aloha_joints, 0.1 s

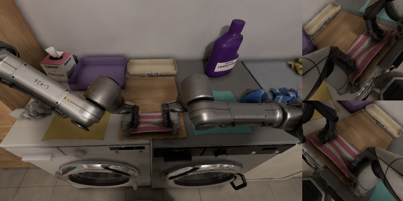R joints 50 46 -63 142 52 -94 83, 432 -77 44, -36 0 -93, 90 26 -35, 39, tips 14 23 134, 25 79 135, 6 78 135, -11 79 131. L joints 92 54 -112 143 47 -57 107, 427 79 43, -35 -1 -94, -90 27 34, 39, tips 14 -23 134, 24 -77 135, 6 -78 135, -11 -79 131. Torso joints 706. Base. Head 0 49. Camera 133 0 551, 66 0 -75, 0 -100 0
[1.610, 0.944, -1.961, 2.491, 0.822, -1.001, 1.868, 0.37, 0.014, -0.023, 0.134, 0.024, -0.077, 0.135, 0.006, -0.078, 0.135, -0.011, -0.079, 0.131, 0.879, 0.807, -1.099, 2.471, 0.905, -1.647, 1.441, 0.38, 0.014, 0.023, 0.134, 0.025, 0.079, 0.135, 0.006, 0.078, 0.135, -0.011, 0.079, 0.131, 0.706, 0.000, 0.000, 0.000, 0.000, 0.851]

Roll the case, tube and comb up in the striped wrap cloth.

[1.617, 0.935, -1.984, 2.497, 0.821, -0.985, 1.885, 0.38, 0.014, -0.023, 0.134, 0.025, -0.079, 0.135, 0.006, -0.078, 0.135, -0.011, -0.079, 0.131, 0.870, 0.806, -1.103, 2.479, 0.912, -1.649, 1.448, 0.38, 0.014, 0.024, 0.134, 0.025, 0.078, 0.135, 0.006, 0.078, 0.135, -0.011, 0.079, 0.131, 0.706, 0.000, 0.000, 0.000, 0.001, 0.852]
